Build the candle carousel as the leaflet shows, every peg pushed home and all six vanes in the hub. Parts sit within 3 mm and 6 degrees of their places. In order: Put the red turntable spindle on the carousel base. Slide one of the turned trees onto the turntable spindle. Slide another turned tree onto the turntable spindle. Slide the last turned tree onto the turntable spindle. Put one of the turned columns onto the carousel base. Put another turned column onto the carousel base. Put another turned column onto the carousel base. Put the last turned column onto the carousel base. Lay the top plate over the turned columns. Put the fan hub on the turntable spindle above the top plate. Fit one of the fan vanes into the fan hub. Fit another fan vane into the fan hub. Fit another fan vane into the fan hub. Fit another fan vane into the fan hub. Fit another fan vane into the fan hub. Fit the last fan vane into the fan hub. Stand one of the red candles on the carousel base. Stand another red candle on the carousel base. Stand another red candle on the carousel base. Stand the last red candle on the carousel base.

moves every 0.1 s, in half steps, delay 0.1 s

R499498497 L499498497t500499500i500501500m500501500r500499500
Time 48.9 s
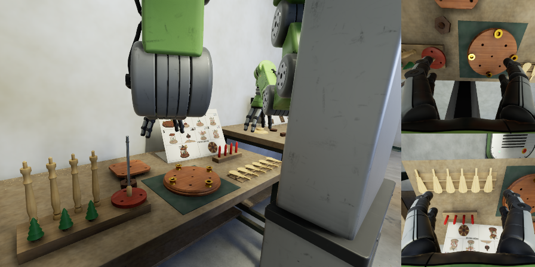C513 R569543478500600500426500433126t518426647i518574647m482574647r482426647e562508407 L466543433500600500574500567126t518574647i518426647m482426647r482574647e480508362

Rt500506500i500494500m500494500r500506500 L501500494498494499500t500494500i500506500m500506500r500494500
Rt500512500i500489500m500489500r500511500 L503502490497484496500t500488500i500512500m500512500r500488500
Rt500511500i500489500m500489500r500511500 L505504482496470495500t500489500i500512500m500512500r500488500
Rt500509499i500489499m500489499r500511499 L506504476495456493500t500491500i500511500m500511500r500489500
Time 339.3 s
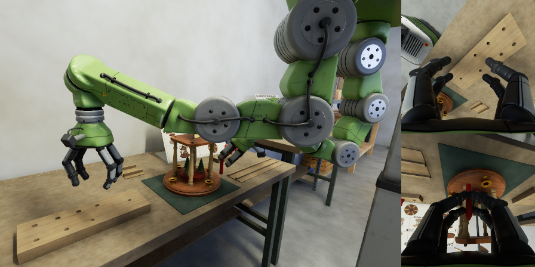C513 R526569430453582532444501417000t518495646i518507646m482514646r482488647e625552419 L435561365500600500400500509063t519539646i518461647m482461647r482538646e509517357

R459508459499486502500
R461510483499490502500
R471510502
R481508513
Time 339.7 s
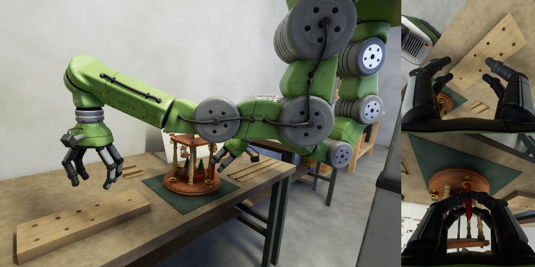C513 R517572423450582528451500413000t518495646i518507646m482514646r482488647e618552418 L435561365500600500400500509063t519539646i518461647m482461647r482538646e509517357

R491504511
hold
R503498499500500500500
hold
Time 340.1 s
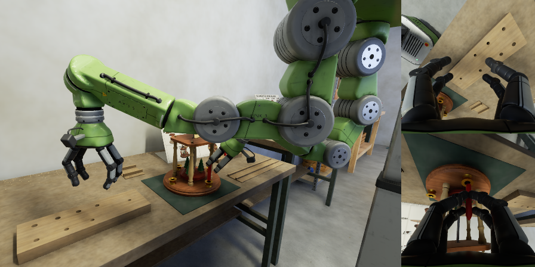C513 R515572424449582528452500412000t518495646i518507646m482514646r482488647e617552418 L435561365500600500400500509063t519539646i518461647m482461647r482538646e509517357

hold
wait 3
R503500502
R503500504
R503504504
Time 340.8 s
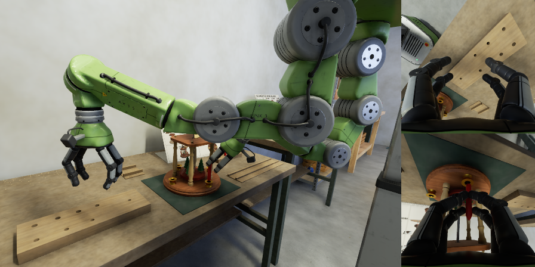C513 R515572424450582528452500412000t518495646i518507646m482514646r482488647e617552418 L435561365500600500400500509063t519539646i518461647m482461647r482538646e509517357

R501506503i500497499
R502508501t500502499
R503508499
R503510499
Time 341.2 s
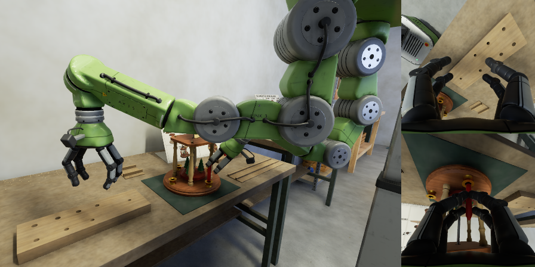C513 R515574425450582528451500413000t518495646i518508646m482514646r482488647e617552418 L435561365501600500400500509063t519539646i518461647m482461647r482538646e509517357

R503510499
R503508499
R503508499
R502508501
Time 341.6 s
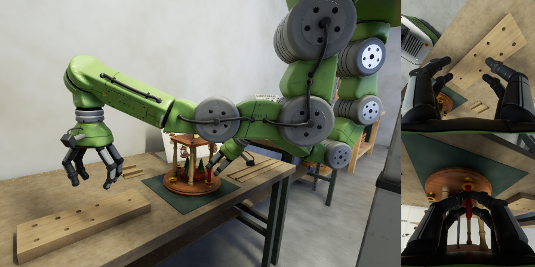C513 R515576424450582528452500413000t518495646i518508646m482514646r482488647e618553418 L435561365500600500400500509063t519539646i518461647m482461647r482538646e509517357

R502508501
R503508499
R503510499
R503510499
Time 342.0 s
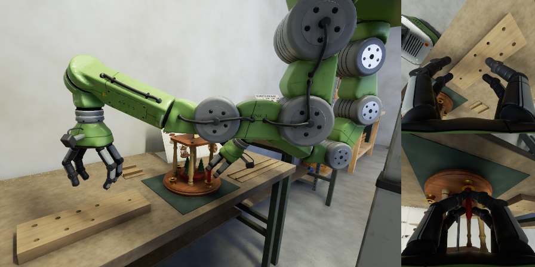C513 R515578424450582528452500413000t518495646i518508646m482514646r482488647e618553418 L435561365501600500400500509063t519539646i518461647m482461647r482538646e509517357

R503508499
R503508499
hold
hold
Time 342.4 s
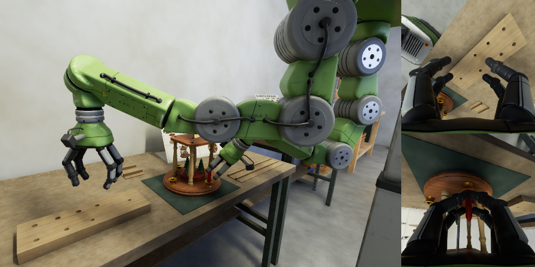C513 R515580424449582528452500413000t518495646i518508646m482514646r482488647e619553418 L435561365500600500400500509063t519539646i518461647m482461647r482538646e509517357

hold
Ri500496499
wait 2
R503500499t500500499i500498498m500496499r500504498
R502500497t500493500i500506500m500501500r500498499
Rt500485501i500514501m500507501r500491500
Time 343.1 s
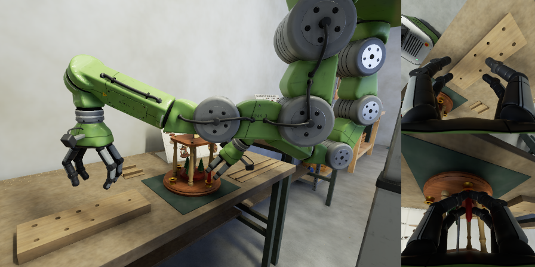C513 R515580424449582528452500413000t518493646i518508646m482514646r482487646e619553418 L435561365500600500400500509063t519539646i518461647m482461647r482538646e509517357

Rt500483500i500516501m500509500r500490500
Rt500488500m500508500r500491500
Rt500495500r500495500
Ri500502500
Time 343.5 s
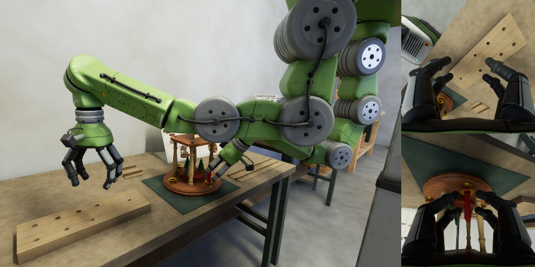C513 R515580424450582528452500413031t518476646i518523647m482523646r482477646e619553418 L435561365501600500400500509063t519539646i518461647m482461647r482538646e509517357

Rt500501500
Rt500501500
hold
hold
R512484495
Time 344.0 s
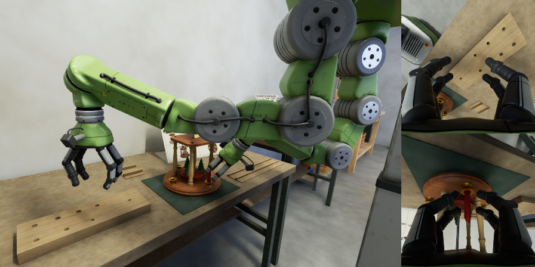C513 R515580424450582528452500413030t518477646i518523647m482523646r482477646e619553418 L435561365501600500400500509063t519539646i518461647m482461647r482538646e509517357

R521468491
R531458494499496502500
R537458504500486500500
R538462519500466500500
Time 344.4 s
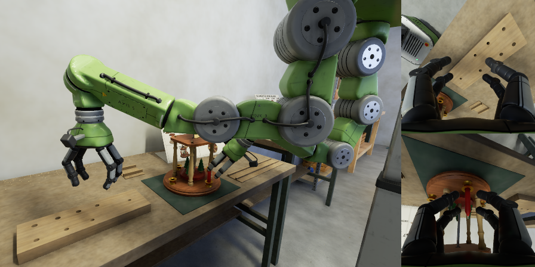C513 R519574423448581527454499411030t518477646i518523647m482523646r482477646e622553419 L435561365501600500400501509063t519539646i518461647m482461647r482538646e509517357

R534468529500446500500
R533474539500434500500
R535474545501432498500
R533476548500430500500
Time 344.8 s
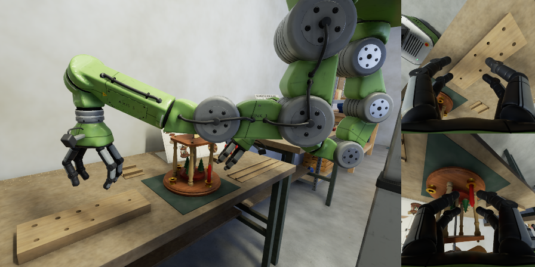C513 R526567429443582505490499401030t518477646i518523647m482523646r482477646e630551418 L435561366501600500400500509063t519539646i518461647m482461647r482538646e509517357

R527478550502430501500
R522480556502432501500
R516480562502438501500
R505482581500454500500
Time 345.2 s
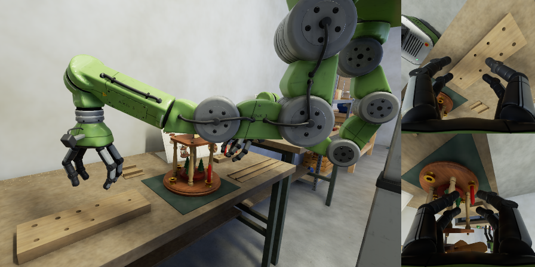C513 R531563437445582481532500405030t518477647i518523647m482523646r482477646e625550418 L435561365500600500400500509063t519539646i518461647m482461647r482538646e509517357

R497484599501470498500
R503482609503480499500
R514480606502482501500
R530474593502484501500
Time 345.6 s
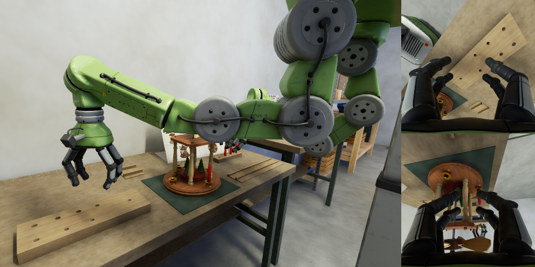C513 R532559458452581467556500417030t518477647i518523647m482523646r482477646e610544433 L435561366501600500400500509063t519539646i518461647m482461647r482538646e509517357

R545470576503484499500
R552470554503486499500
R547476538501490498500
R536482525501492498500
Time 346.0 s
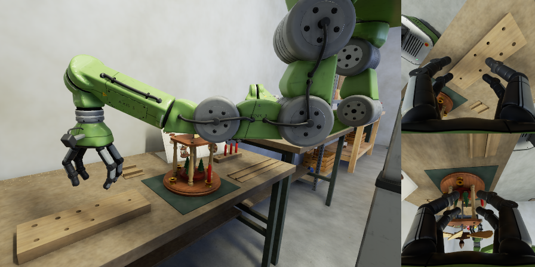C513 R541554472455581463565500424030t518477647i518523647m482523646r482477646e609534439 L435561366500600500400500509063t519539646i518461647m482461647r482538646e509517357

R525488516
R514492508
R505498503500498500500
hold
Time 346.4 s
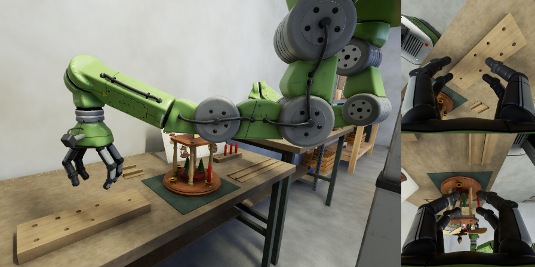C513 R545552475457582462567500425030t518477646i518523647m482523646r482477646e610529439 L435561365500600500400500509063t519539646i518461647m482461647r482538646e509517357

hold
R503498499 B501501500
B507505500
B519512500
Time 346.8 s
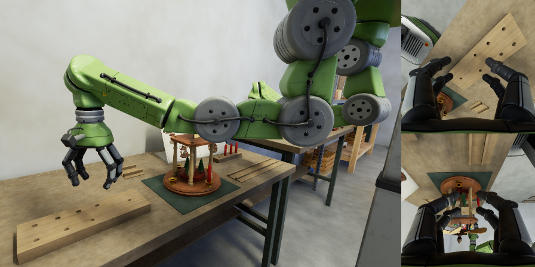C513 R545552476457582461567500426030t518477647i518523647m482523646r482477646e610529439 L435561366500600500400500509063t519539646i518461647m482461647r482538646e509517357

B532520500
B543527500
B548531500
B548531500
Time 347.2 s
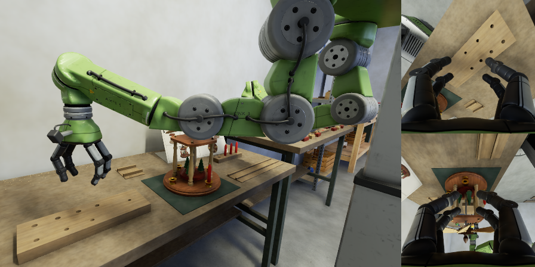C513 R530551480457581461567500426030t518477647i518523647m482523646r482477646e591529445 L420561370500600500400500509063t519539646i518461647m482461647r482538646e490517362

B543528500
B534521500
B521513500
hold
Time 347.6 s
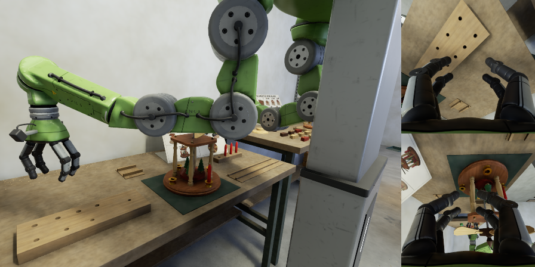C513 R509552485458582461567500426030t518477647i518523647m482523646r482477646e575529449 L399562375501600500400501509063t519539646i518461647m482461647r482538646e474517366

hold
hold
hold
hold
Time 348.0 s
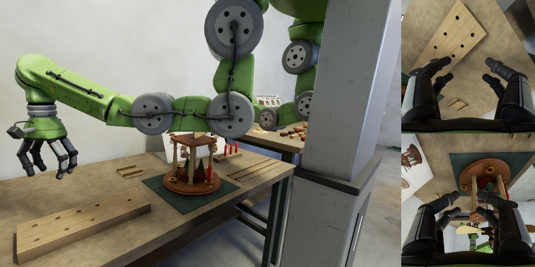C513 R510551485457581461567500426030t518477647i518523647m482523646r482477646e575529449 L400560375500600500400500509063t519539646i518461647m482461647r482538646e474517366

hold
hold
hold
hold
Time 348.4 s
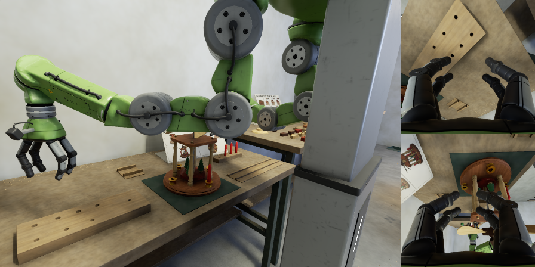C513 R509552485457582461567500426030t518477647i518523647m482523646r482477646e575529449 L399562375501600500400501509063t519539646i518461647m482461647r482538646e473517367

hold
R514504512
R525510530
R541516550
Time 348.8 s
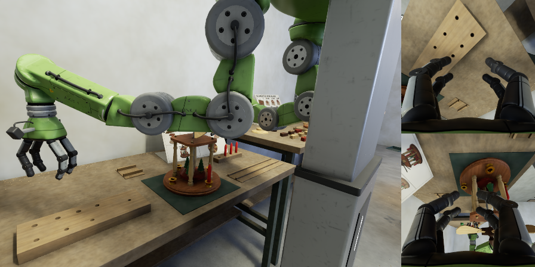C513 R511552487457582461567500426030t518477647i518523647m482523646r482477646e575528450 L399561375500600500400500509063t519539646i518461647m482461647r482538646e473517367

R555522565
R567528577
R571532579501502498500e512474536 Le500502500
R571536579503502499500
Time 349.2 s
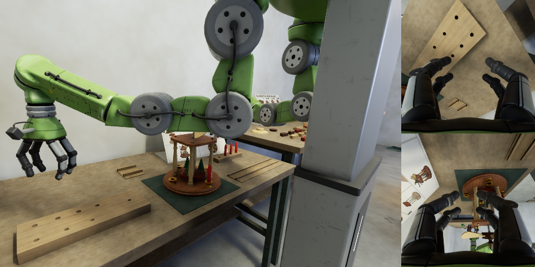C513 R522557500457581461567500426030t518477647i518523647m482523646r482477646e577523456 L399561375500600500400500509063t519539646i518461647m482461647r482538646e473517366

R571540579503502499500
R570544576
R568544575
R564546570503502499500
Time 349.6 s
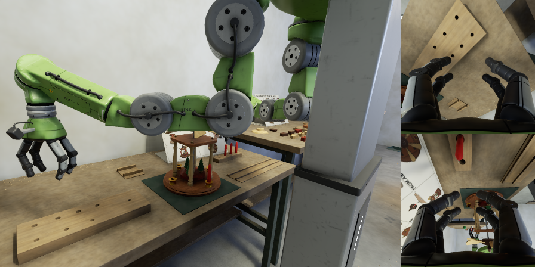C513 R534565514457581461567500425030t518477647i518523647m482523646r482477646e579521464 L399561375500600500400500509063t519539646i518461647m482461647r482538646e473517366

R557544562
R542546544
R522548526
R502550505
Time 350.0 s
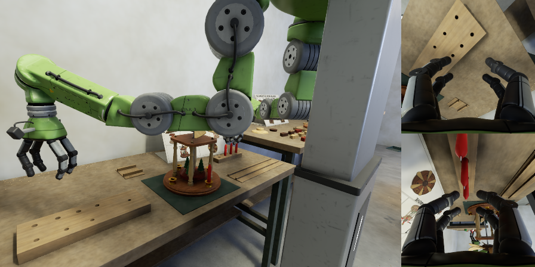C513 R546575527456581461566500425030t518477647i518523647m482523646r482477646e583523475 L399561375500600500400500509063t519539646i518461647m482461647r482538646e473517366

R487546490503502499500
R485536482
R487524486
R493512492
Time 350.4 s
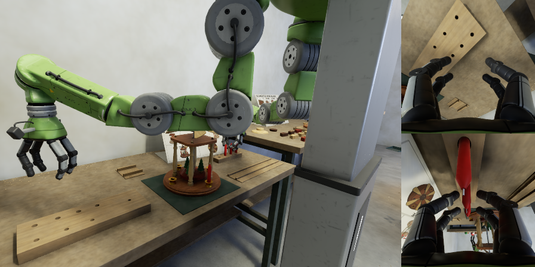C513 R544583526457582462566500425030t518477647i518523647m482523646r482477646e582527474 L399561375500600500400500509063t519539646i518461647m482461647r482538646e473517366

hold
hold
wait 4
R500498500t500505500i500495500m500496500r500504500
R499498502
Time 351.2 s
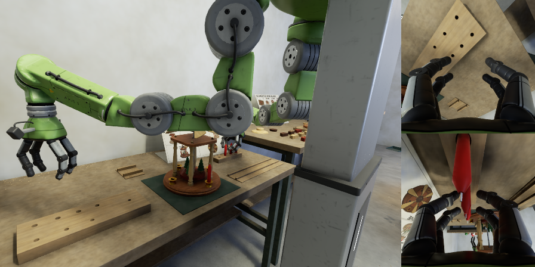C513 R543585526457582463565500424030t518477647i518523647m482523646r482477646e582528473 L399561375500600500400500509063t519539646i518461647m482461647r482538646e473517366

Rt500505500i500495500m500496500r500504500
Rt500505500i500495500m500496500r500504500
Rt500505500i500495500m500496500r500504500
Rt500505500i500495500m500496500r500504500
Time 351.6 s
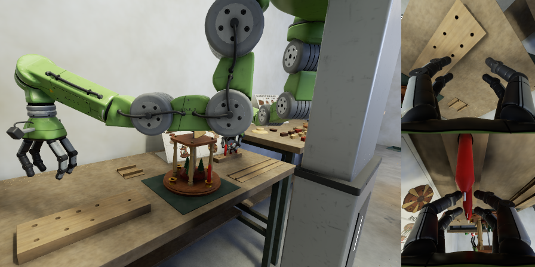C513 R543585526457582463566500424019t518483647i518518647m482519646r482481646e581528473 L399561375500600500400500509063t519539646i518461647m482461647r482538646e473517367

Rt500505500i500495500m500496500r500504500
Rt500505500i500495500m500496500r500504500
Rt500505500i500495500m500496500r500504500
Rt500505500i500494500m500496500r500504500
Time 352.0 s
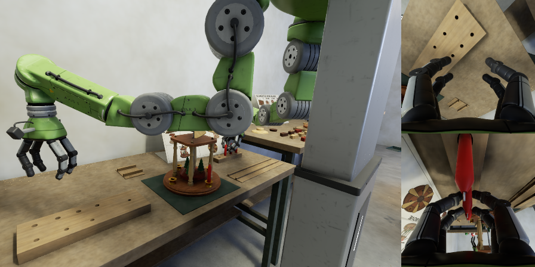C513 R543585526457582463565500424005t518490647i518511647m482514646r482486646e581528473 L399561375500600500400500509063t519539646i518461647m482461647r482538646e473517366

Rt500505500i500494500m500501500r500499500
R501496498t500500499i500498499m500498499r500502499
R501484498t500503498i500494497m500493497r500507497
R501470498
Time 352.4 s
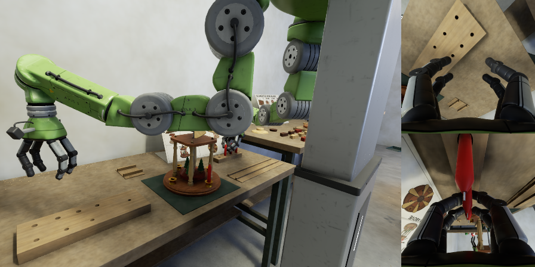C513 R543585526457582463565500424000t518493646i518508647m482514647r482486647e581528473 L399561375500600500400500509063t519539646i518461647m482461647r482538646e473517366

R501456498t500507497i500490495m500488495r500512495
R501454498t500502499i500497498m500495498r500505498
R501460498
R501472498m500495499r500505499
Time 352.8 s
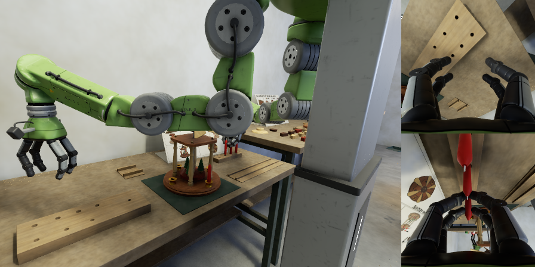C513 R543576526456582463565501424000t518494646i518507646m482513646r482487646e582524473 L399561375500600500400500509063t519539646i518461647m482461647r482538646e473517366

R503486499
hold
R503498499
hold
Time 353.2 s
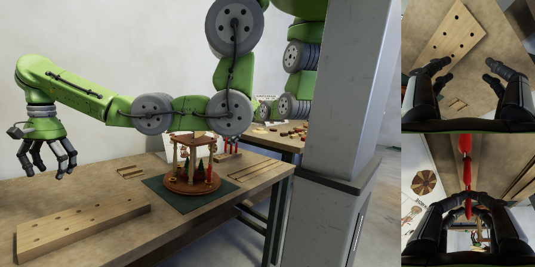C513 R543574526457582463565500424000t518494646i518507646m482513647r482487647e581523473 L399561375500600500400500509063t519539646i518461647m482461647r482538646e473517367

hold
hold
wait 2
R486498488500492500500
R466496474500480500500
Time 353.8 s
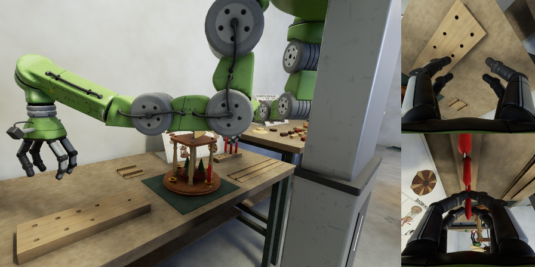C513 R543574526457582463566500425000t518494646i518507646m482513647r482487647e582523473 L399561375500600500400500509063t519539646i518461647m482461647r482538646e473517366

R442496456500468500500
R424494444500458500500
R412494432500450500500
R407492429500446500500
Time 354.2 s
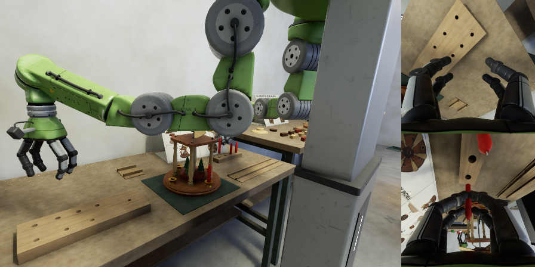C513 R528573515470582452585500447000t518494646i518507646m482513647r482487647e573519472 L399561375500600500400500509063t519539646i518461647m482461647r482538646e473517367

R406492427500446500500
R408492428499448502500
R408492428499448502500
R405492428501448503500
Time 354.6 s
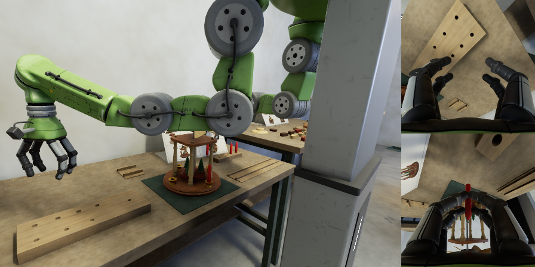C513 R509572500490582444598500482000t518494646i518507646m482513647r482487647e558514472 L399561375500600500400500509063t519539646i518461647m482461647r482538646e473517367

R405492428502446501500e413478495
R406494427500448500500e408480492 Le497502501
R408494428500448500500
R409492429501450503500
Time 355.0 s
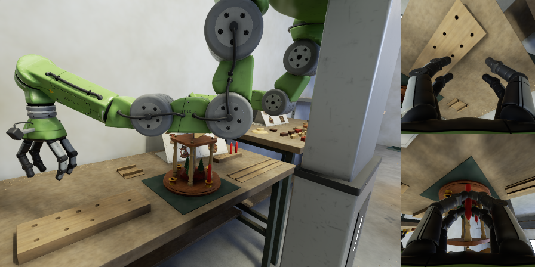C513 R489571485512582444598499521000t518494646i518507646m482513647r482487647e539508470 L399561375500600500400500509063t519539646i518461647m482461647r482538646e473518366

R417492435501454503500
R430494440501460503500
R458498449501470503500
R485506453501480503500e478508474
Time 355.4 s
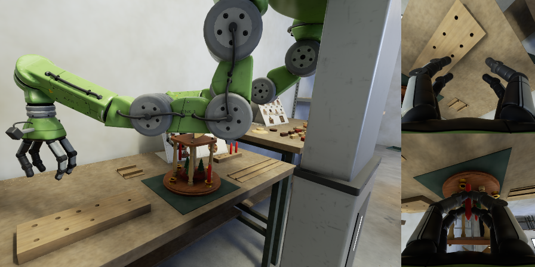C513 R475570473528582450588500548000t518494646i518507646m482513647r482487647e523501466 L399561375500600500400500509063t519539646i518461647m482461647r482538646e474518366

R506510464501490503500e504524477
R515508477e514528483
R514504487e512520491
hold
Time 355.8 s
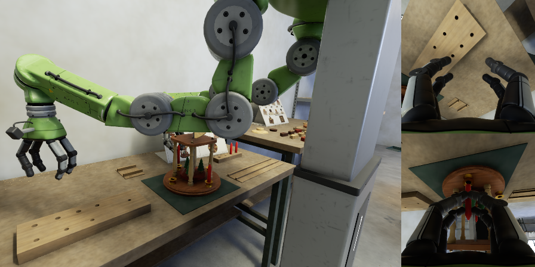C513 R476572468529582452585500552000t518494646i518507646m482513647r482487647e524505463 L399561375501600500400501509063t519539646i518461647m482461647r482538646e474517366

R503498499
hold
hold
hold
